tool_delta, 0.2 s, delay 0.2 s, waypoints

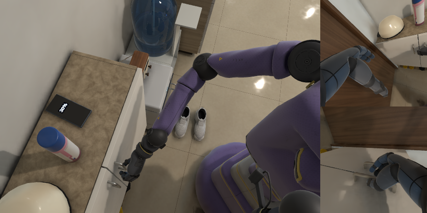R -111 988 151, -70 71 6, -9 0 -100, 17, tips 17 26 104, 26 59 106, 7 59 106. L 135 590 -39, 0 100 0, 87 0 49, 83, tips 17 11 104, 26 -92 107, 7 -92 107. Camera 1841, 2 93 38, 100 -2 0

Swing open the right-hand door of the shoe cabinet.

R501500500501500501501t499493502i500493501m500493501 L500499501500500500500
